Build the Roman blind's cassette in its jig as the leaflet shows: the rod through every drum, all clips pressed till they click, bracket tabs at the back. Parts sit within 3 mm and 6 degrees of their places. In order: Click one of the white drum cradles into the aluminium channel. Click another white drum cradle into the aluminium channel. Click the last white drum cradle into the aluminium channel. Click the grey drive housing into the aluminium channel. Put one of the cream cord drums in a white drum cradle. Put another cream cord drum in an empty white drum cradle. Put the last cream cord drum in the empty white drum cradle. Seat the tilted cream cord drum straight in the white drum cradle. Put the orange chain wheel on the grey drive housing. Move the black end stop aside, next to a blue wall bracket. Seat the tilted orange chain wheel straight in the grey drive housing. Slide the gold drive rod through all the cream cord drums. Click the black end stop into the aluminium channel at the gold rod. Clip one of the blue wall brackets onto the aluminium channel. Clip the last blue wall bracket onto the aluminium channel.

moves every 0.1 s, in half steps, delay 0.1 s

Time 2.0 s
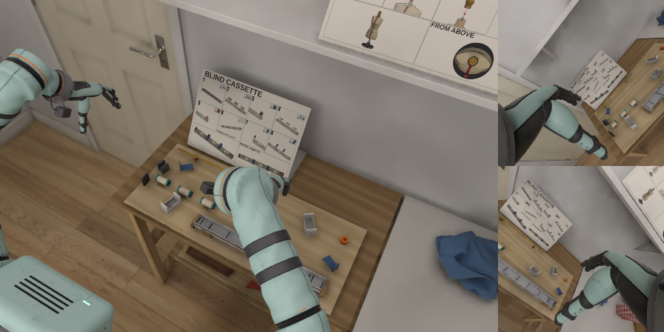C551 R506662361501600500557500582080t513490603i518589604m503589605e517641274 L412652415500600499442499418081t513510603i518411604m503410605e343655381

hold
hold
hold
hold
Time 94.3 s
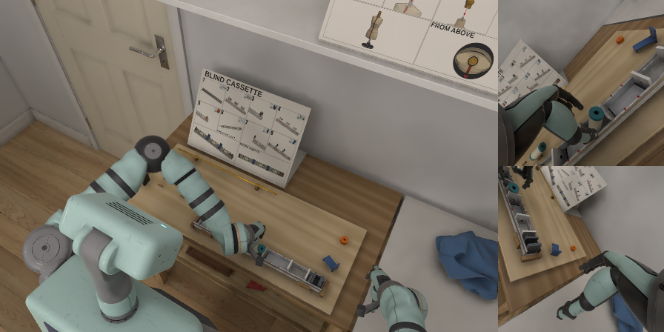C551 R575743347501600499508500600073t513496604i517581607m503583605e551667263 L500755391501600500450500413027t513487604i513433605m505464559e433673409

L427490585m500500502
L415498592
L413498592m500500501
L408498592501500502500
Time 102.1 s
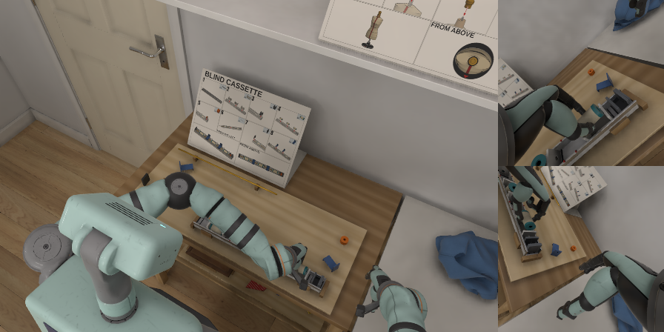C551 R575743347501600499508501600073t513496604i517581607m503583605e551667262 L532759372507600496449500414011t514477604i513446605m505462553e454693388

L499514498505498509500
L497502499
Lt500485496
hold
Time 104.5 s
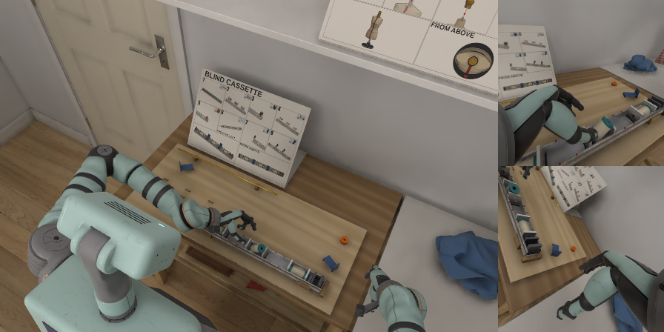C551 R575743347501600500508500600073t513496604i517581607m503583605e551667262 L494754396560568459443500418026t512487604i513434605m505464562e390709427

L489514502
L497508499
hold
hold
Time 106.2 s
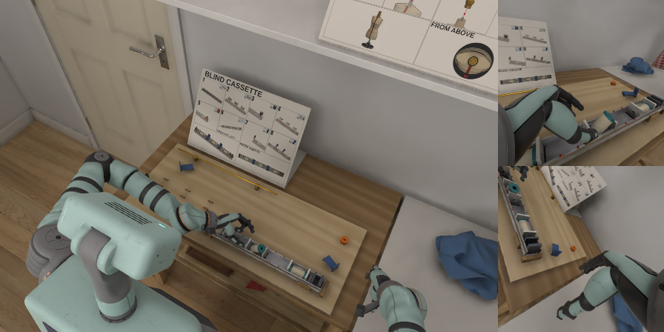C551 R575743347501600499508501600073t513496604i517581607m503583605e551667263 L496756393561567458443500418026t512487604i513434605m505464562e393715425

L523510477500500500500
L514516485
L505516492
L498512497
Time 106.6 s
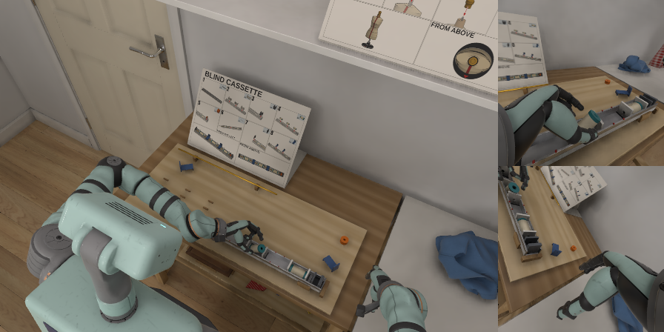C551 R575743347501600499508501600073t513496604i517581607m503583605e551667263 L502759389561567457443500418026t512487604i513434605m505464562e398717424

hold
hold
hold
L498502501t500495500i500505500
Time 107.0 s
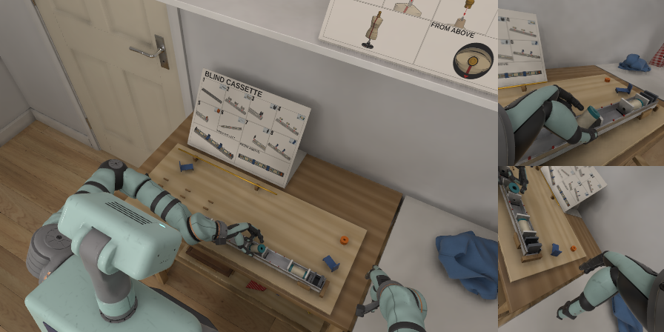C551 R575743347501600499508501600073t513496604i517581607m503583605e551667263 L502761389561567457443500418026t512487604i513434605m505464562e398719423

L499506503t500489500i500511500
L498504501t500488500i500512500
Lt500492500
Lt501497499i501504499
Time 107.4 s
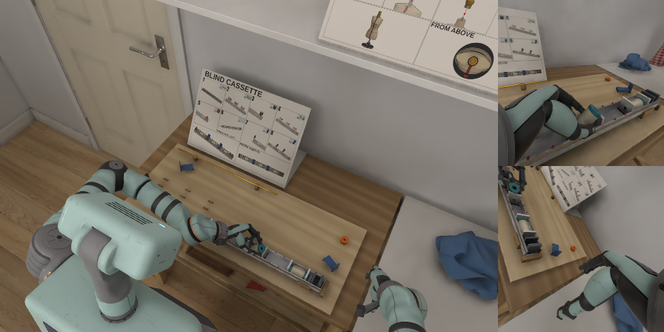C551 R575743347501600499508501600073t513496604i517581607m503583605e551667263 L502763389561567457443500418012t513478605i513444606m506464562e398720423

L497494499t501492497i502509497m500500498
L498484501t501487496i502514495m500500497
L498472501501500502500
L498462501506498510500t501486496m500500497e521452508
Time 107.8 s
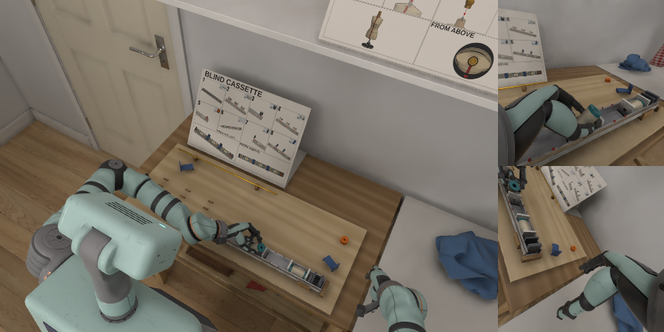C551 R575743347501600499508501600073t513496604i517581607m503583605e551667263 L502761390561567457443500418011t513477604i513445605m506463560e398719423

L501460497512498521500m500500497e540430509
L502466496521498532500e561416501
L502474496527496542500m500500497e577408489
L504478495530494547500e587408474
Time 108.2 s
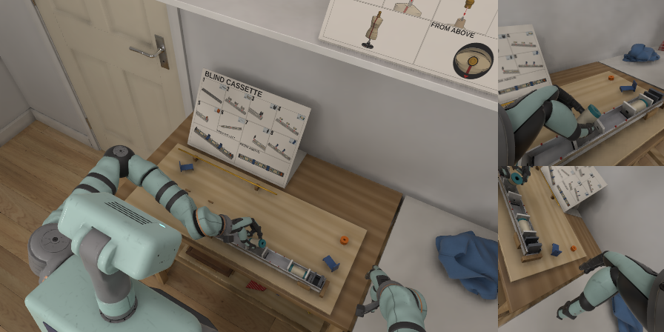C551 R575743347501600499508501600073t513496604i517581607m503583605e551667263 L502754390548581467445499417010t512477604i513445605m506463557e406705425

L506480494531494549500e588416464
L505486492528496544500m500500498e579432457
L504494495520498534500
L501502497512498521500
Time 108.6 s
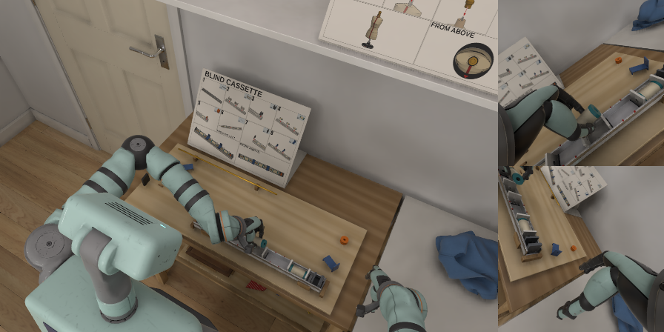C551 R575743347501600499508501600073t513496604i517581607m503583605e551667262 L503752389516598489448498415010t512477604i513445605m506463554e427686416

L497508499m500499499
L497506502
hold
hold
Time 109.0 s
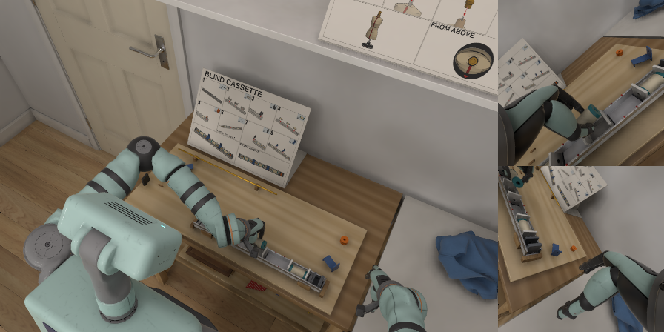C551 R575743347501600499508501600073t513496604i517581607m503583605e551667262 L503754390512599491449498414011t512477604i513445605m506462553e428686415

L498496497
L498498497
L498504497502500503500
L497510495505500504500
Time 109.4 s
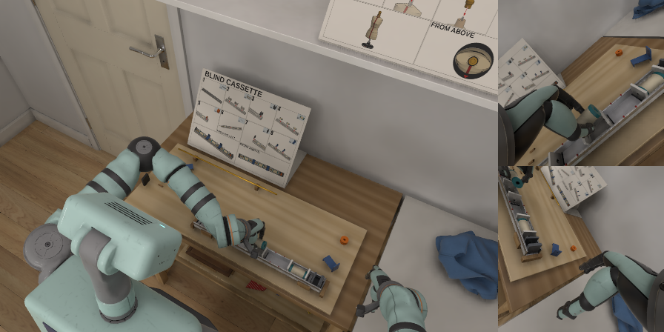C551 R575743347501600499508501600073t513496604i517581607m503583605e551667262 L503754389511599491449498414011t512477604i513445605m506462553e429686415

L499514494504500502500
L498514497
L492508502
L489504504501500502500
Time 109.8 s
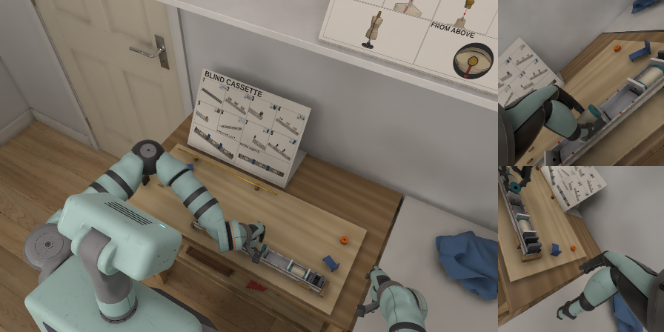C551 R575743347501600499508501600073t513496604i517581607m503583605e551667262 L503758389510599493449499414011t512477604i513445605m506462553e430688414

L494506501504500507500
L500512500507500512500
L504518495509500515500
L504520495508500514500
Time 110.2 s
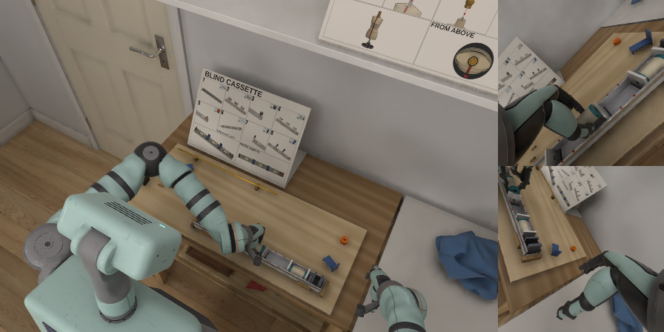C551 R575743347501600499508501600073t513496604i517581607m503583605e551667262 L503761389501600498449499414011t513477604i513445605m506462553e434688411

L501512497505500509500
hold
hold
hold
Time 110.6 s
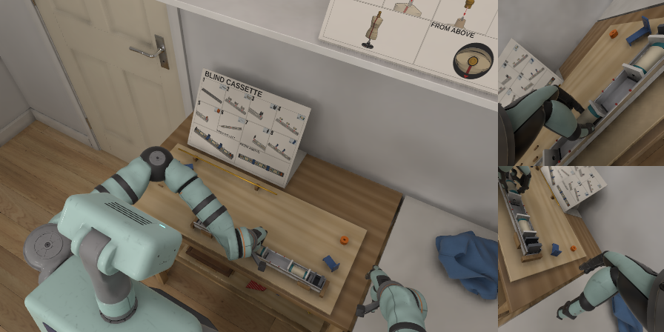C551 R575743347501600499508501600073t513496604i517581607m503583605e551667262 L503763389497600500449498414011t513477604i513445605m506462553e437689409

Rm500499500
Rt500498500i499505498m500488498
Rt500496500i497507498m500466486
Rt500495499i496508497m501460470
Rt500496499m502468462
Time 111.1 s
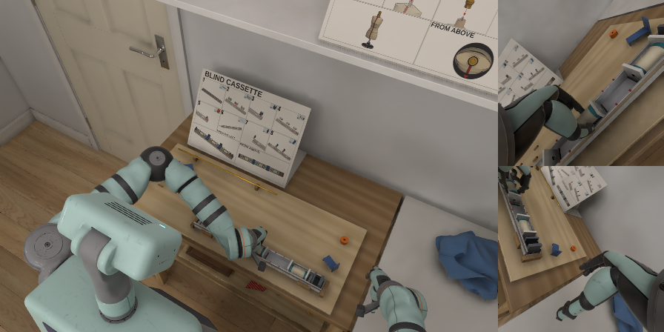C551 R575743347501600499508501600069t513493604i516583606m503568602e551667262 L503763389497600500449498414011t512477604i513445605m506462553e437689409

Rm502485471
Ri499503499
Rm500499495
hold
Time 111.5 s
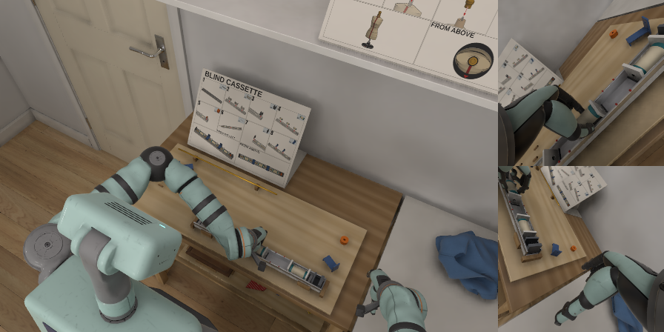C551 R575743347501600499508501600059t513490603i513586605m505537564e551667262 L503763389497600500449498414011t512477604i513445605m506462553e437689409

R500498507503504505500t500505501i500493501m500500499 L497498499t501493498i501506498
R502502522505510513500t500511501i500488501 L497500499t500499500i500501500
R504510542507518524500t500513501i500489501 Lt500501500i500499500
R506516561510526536500t500513500i500489500e541608518 L497498499t500501500i500498500
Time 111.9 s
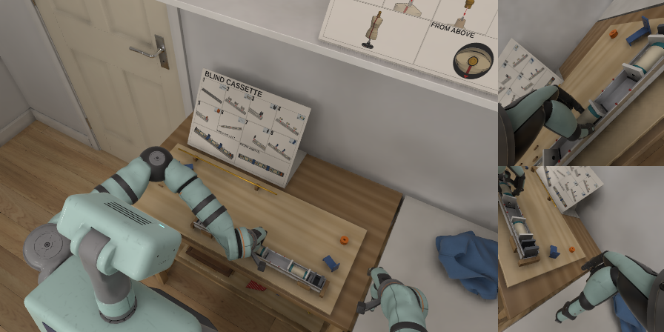C551 R575743350496600501512499599051t513494604i513581605m505537563e553671263 L503763389498600500449498414012t513478604i513445605m506462553e437689409

R506520576512532544500t500511500i500489500e539608538 L497496499t500502500i500497500
R503522582515534545500t500503500i500496500e530598547 L498494501t500502500i500496500e502502499
R503520582518534543500t501515499i501486499m500500498 L497484502t500505500i500492501m500501503e498492501
R507520578523534542500t500503500i500498500m499500500 L495468499i500491501m500501506e497478499
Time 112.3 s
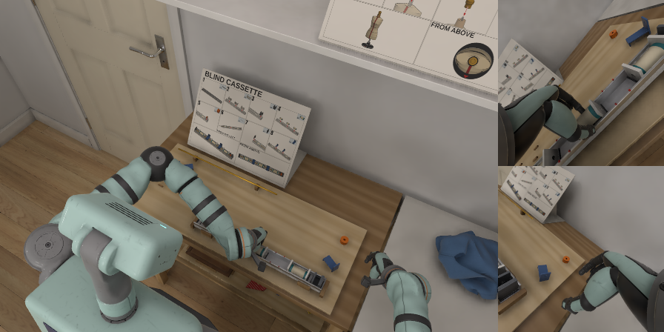C551 R576748366466593514534499594032t513508605i513569605m505537562e561694270 L503763389497600500449499414015t512481604i513444604m506462553e437689410

R507520575526536540500t500503500m500500501 L484454505499506498500i500496500m500501506
R505524571527536537500m500500501 L466450520499516498500i500499500m500500505
R503524568527532533500 L442452535500526500500m500500504
R501522560525528530500 L423452543500534500500
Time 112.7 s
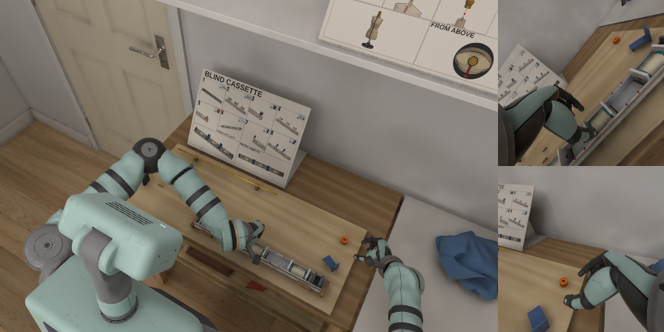C551 R577754386444571543560499580026t513512605i513566605m505536562e562713281 L498753392498600500442499419022t512485604i513436605m506464560e425681416

R500522542517522520500 L415452546499536498500
R500524519508512509500 L417448547499538498500
R499522503504506502500 L433462540502532499500
R500516496 L458490523500520500500
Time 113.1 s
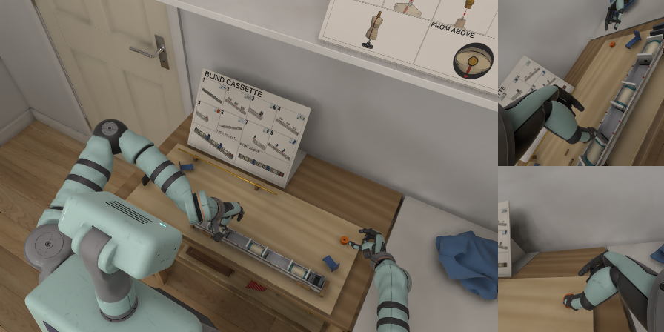C551 R577758394441559556569500572026t513512605i513567605m505537562e561720285 L482744401500600500424500435022t512485604i513436605m506464562e404679424

R500508496 L480504510
L493504504500502500500
hold
R497496499
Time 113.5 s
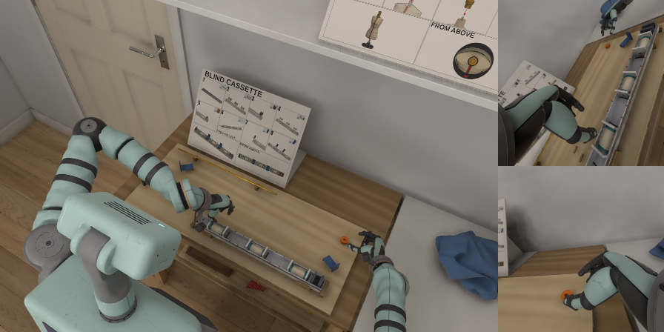C551 R578761394442558557570500571026t513512605i513567605m505537562e560722285 L477743404500600500418500443022t512485604i513436605m506464562e394680426

hold
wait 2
R496496498
hold
hold
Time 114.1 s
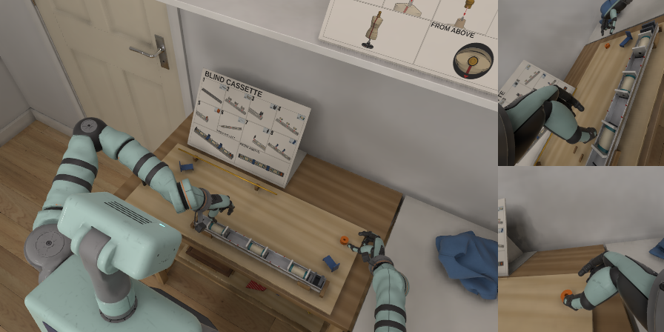C551 R578761394442558557570500571026t513512605i513567605m505537562e560722285 L477743404500600500418500443022t512485604i513436605m506464562e394680426

hold
R489500509
R481504518
R476506522503500501500
R474510523
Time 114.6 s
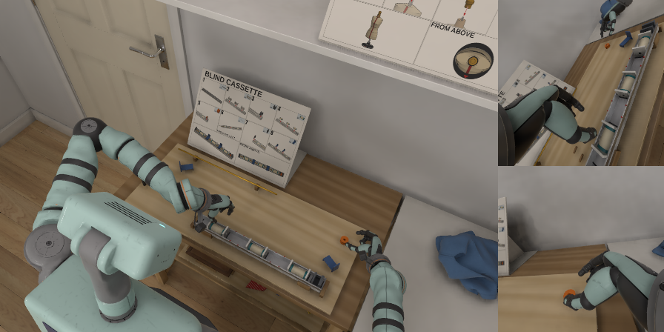C551 R576762396442558557570500571026t513512605i513567605m505537562e560722286 L477743404500600500418500443022t512485604i513436605m506464562e394680426

R481516516
R492522507
R496526500
R496526498
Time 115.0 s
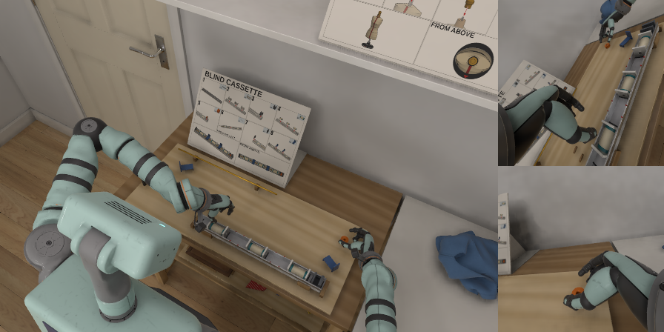C551 R572767400442557558570499571026t513512605i513567605m505537562e559727289 L477743404500600500418500443022t512485604i513436605m506464562e394680426

R497518499
R497510499
hold
hold
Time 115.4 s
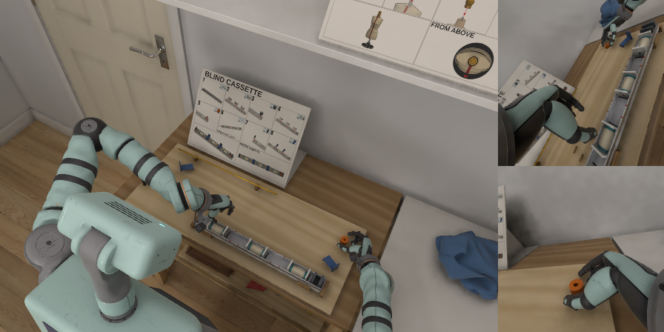C551 R572772400442557558570499571026t513512605i513567605m505537562e557730290 L477743404500600500418500443022t512485604i513436605m506464562e394680426

R499496498
hold
Rt500503500i500497500
R497500499t500509500i500492500
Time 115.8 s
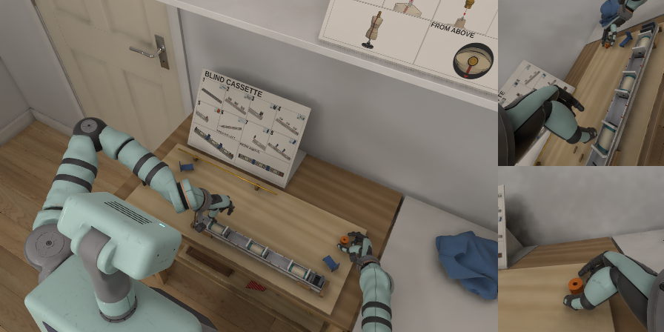C551 R573772399442557558570499571026t513512605i513567605m505537562e557730290 L477743404500600500418500443022t512485604i513436605m506464562e394680426

R497504499t500513500i500488500
Rt500512500i500488500
Rt500503499i500496499
Rt500507498i501492498m500500498
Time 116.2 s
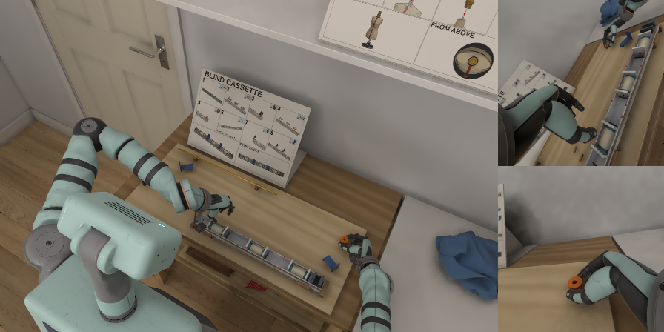C551 R572773399442557558570499571011t513522605i513556606m505536562e557731290 L477743404500600500418500443022t512485604i513436605m506464562e394680426

Rt500509497i501491497m500500497
R497486499t500507498i501494498
R497472499t500507498i501494498m500500497
R496456498m500500497
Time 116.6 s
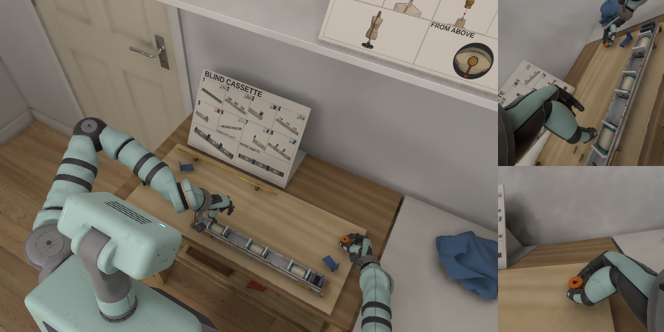C551 R572771399442557558570499571010t513523604i513556605m505537560e557730290 L477743404500600500418500443022t512485604i513436605m506464562e394680426

R495444496499498498500e520452495
R491444493492496491500t500507499i500493499m500500497e525430499
R486452488483496482500t500509498i500491498e524414497
R475464478472494472500t500511497i501489497m500500498
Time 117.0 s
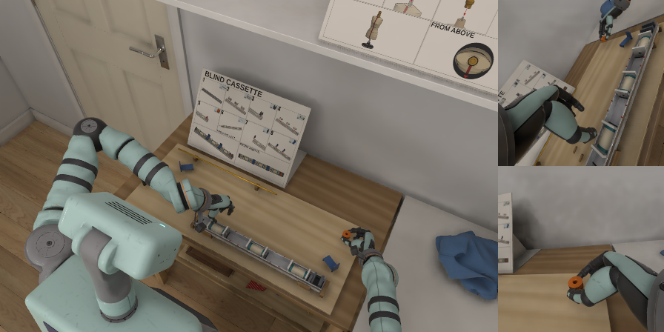C551 R572761398444563555569499572010t513523604i513556605m505537556e562719288 L477743404500600500418500443022t512485604i513436605m506464562e394680426

R465476469465492465500t501512497i502487497m500500498
R463480466462492460500t501514496i502486496
R463486466460492456500t502515495i503485495m500501498
R463486469459492455500
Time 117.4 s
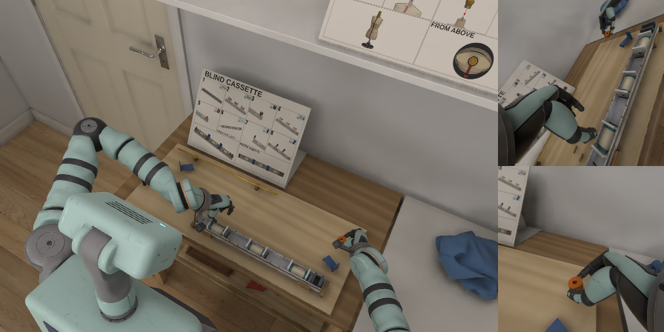C551 R566757391463587533565499576010t513523604i513555605m505537554e565700287 L477743404500600500418500443022t512485604i513436605m506464562e394680426

R459486471459492455500
R457486470461492454500t501515496
R457488467461490454500
R458488465460490452500
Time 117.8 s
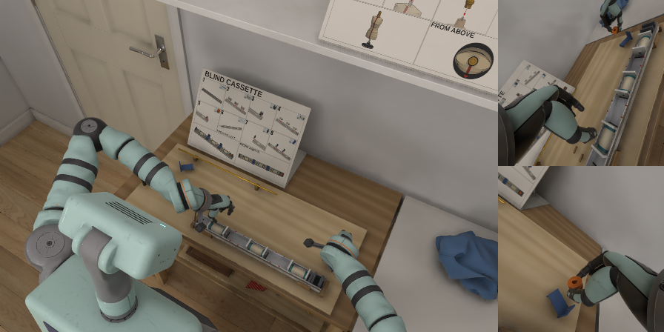C551 R558755382500600501560499580010t513523604i514555605m505538553e565695292 L477743404500600500418500443022t512485604i513436605m506464562e394680426

R458490465461492451500
R461492465464492452500
R462492467463492450500
R462494467463492450500
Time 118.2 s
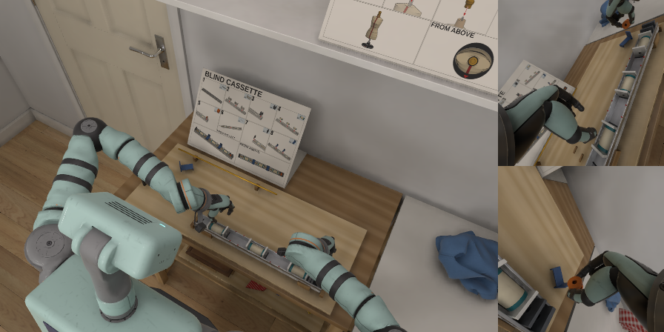C551 R552754374532592480556499583010t513523604i514555605m505538553e564695300 L477743404500600500418500443022t512485604i513436605m506464562e394680426

R462496467464492452500
R463498469468492454500t503516495i501486495
R467502473472494461500e475484583
R481508483481496476500e479478562
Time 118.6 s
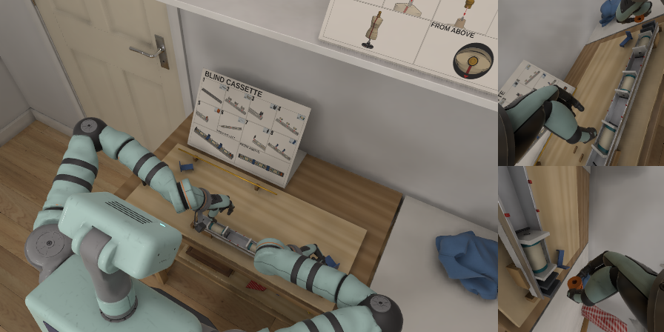C551 R545753366565566463550500587010t514523604i513555605m505538553e560695320 L477743404500600500418500443022t512485604i513436605m506464562e394680426

R491512493e488492530
R495508496t501513496i501488496e496502512
Rt500508498i501493498
Rt500506499i501494499
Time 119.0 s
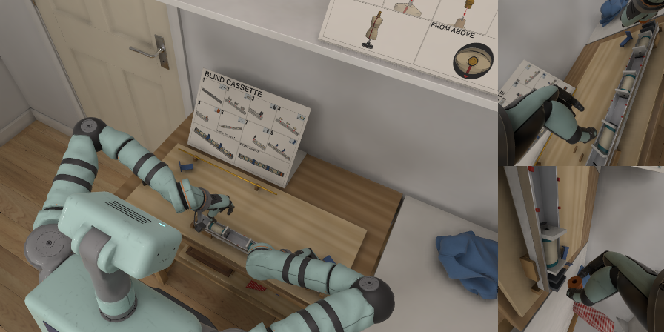C551 R545755365568562461549501587010t514523604i513555605m505538553e558694324 L477743404500600500418500443022t512485604i513436605m506464562e394680426

R497498499
hold
hold
R495504499501500502500
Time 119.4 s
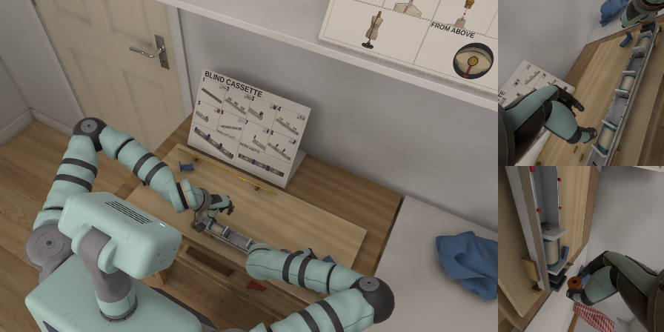C551 R545755365568562461549501587011t514523605i513555605m505538553e558694324 L477743404500600500418500443022t512485604i513436605m506464562e394680426

R495512499502500503500e498506504
R496512500e497502507
R496510500e496502509
R494506501e496502509
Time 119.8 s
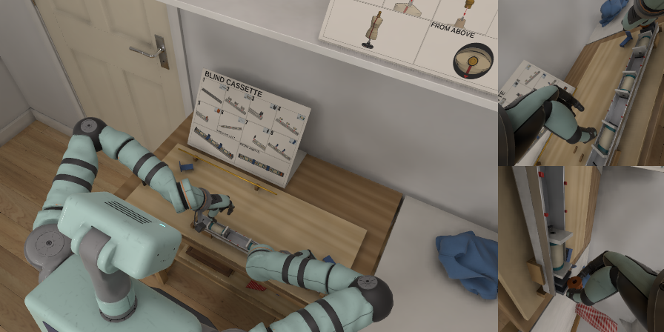C551 R544759365567563461550501587011t514523605i513555605m505538553e558694325 L477743404500600500418500443022t512485604i513436605m506464562e394680426

R492500502502500503500
R496498498509500515500
R500500493515500526500
R504502491519500528500
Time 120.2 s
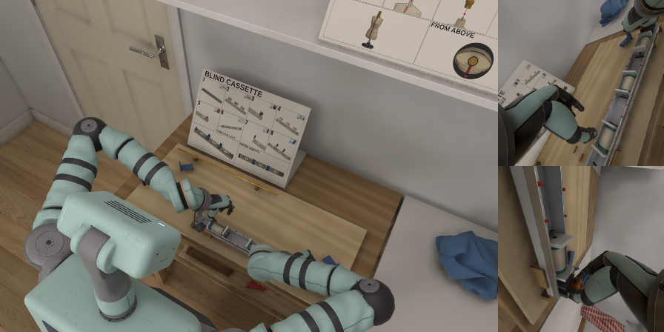C551 R544759365560572465550501587011t513523604i513556605m505538553e560695320 L477743404500600500418500443022t512485604i513436605m506464562e394680426

R504506491519500528500e520512432
R503512493512500521500t501509498i501492498e512516451
R502518496t501510497i501490497
R499512498502500503500t502511497i501489497
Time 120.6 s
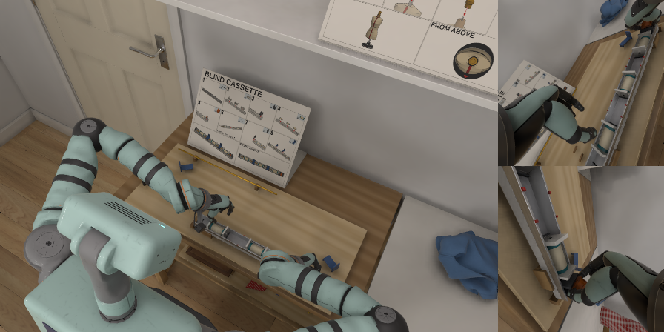C551 R544762365548583472549500587009t512524604i513554605m505538553e563697310 L477743404500600500418500443022t512485604i513436605m506464562e394680426

Rt503511497i502489497
Rt502512496i502488496
Rt502512496i502488496
Rt502509497i502491497 L495498503t501503500i500497500
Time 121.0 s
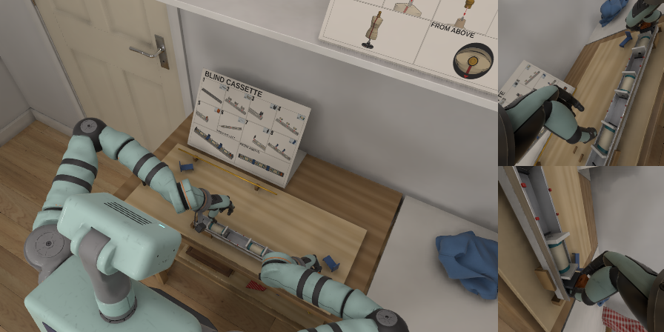C551 R544762364548584473549500587002t512529603i513551604m505538553e563697309 L477743404500600500418500443022t512485604i513436605m506464562e394680426

R496506500t501502500i501497500 L477498516500496500500t501506500i500495500
R495508499t500498501i500501501 L455500534500490500500i500495500
R495506499t501497500i500502500 L426506556500484500500
Rt501496501i500501500 L403510576500480500500t500501500
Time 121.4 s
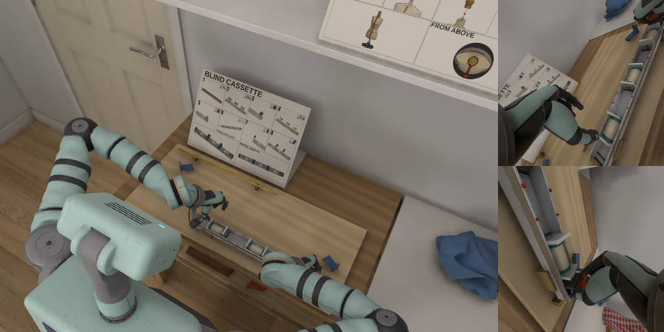C551 R544763365547584473549500587004t510529602i513554605m505538553e563698309 L467744412500600500422500437030t513490604i513432605m506464562e383681426

R497502499t502495501i501501499 L395514581500478500500
R496496498t502490502i500505500m500500501 L394514577501478502500
R496480498t504484502i500510500m500500502 L394512577501478502500
R500460496500500500500t505482502i500511500m500500505 L394512577500478500500
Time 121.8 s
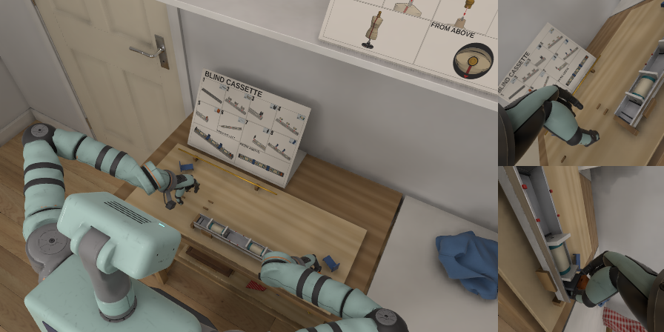C551 R544762365547584473549501587014t511521603i513559605m505538554e563697309 L444748429500600500434500425031t513490604i513431605m506464562e357682420

R513450487506500510500i500506500m500500505 L396516579500478500500e425488456
R531450477514500524500t500497501m500500505 L400518578501478502500e439488460
R546452468522502536500t499502500i500499501m500500504 L402514575501478502500
R556454464525502541500t499504500m500499504 L405512571501478502500
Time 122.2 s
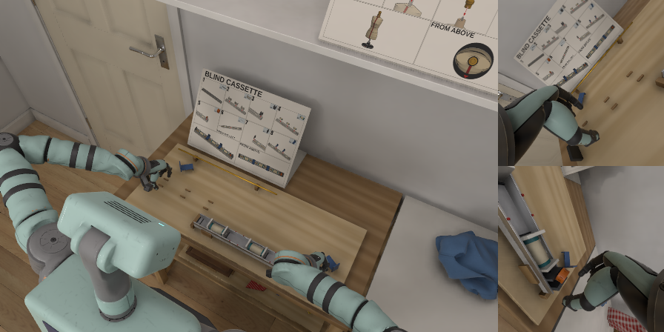C551 R550752361532593481550501587027t513511605i513565605m505537560e564687289 L421752447501600499448500415030t513490604i513431605m506464562e341680410

R557456463526500543500 L415512560501480502500
R553462468526498543500 L431514548501484502500
R541482478519500533500 L459514529500490500500
R525502487513500518500 L486516511
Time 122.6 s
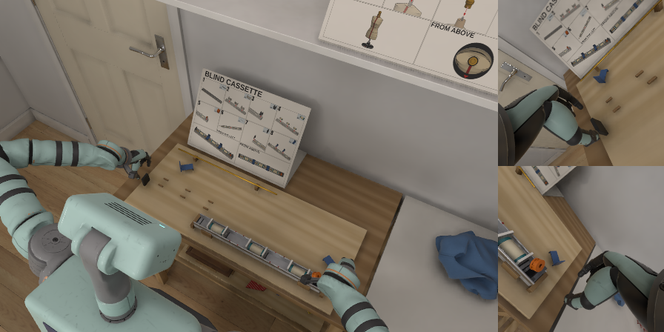C551 R559745355506600496549500587024t513514604i513564606m505536562e558677269 L406755457500600499457500410030t513490604i513431605m506464562e336680405

R513508495 L498510501
hold
hold
hold
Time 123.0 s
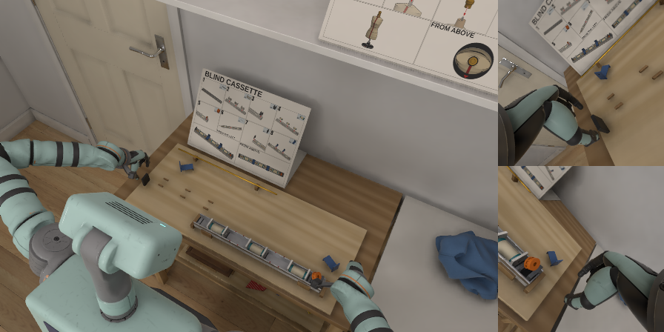C551 R561746355501600500549500587024t513514605i513564606m505536562e556676265 L406757458500600499458499409030t513490604i513431605m506464562e336680406

hold
hold
L500498500
R501500497 L502498499
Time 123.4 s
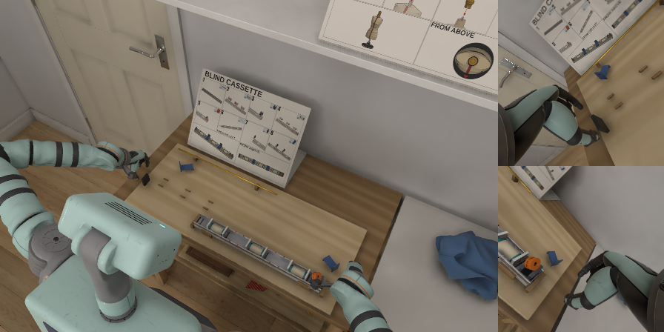C551 R561746355501600500549500587024t513514605i513564606m505536562e556676265 L406757458500600499458499409030t513490604i513431605m506464562e336680406

hold
R499498498
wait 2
L498510501
L498524501501498502500
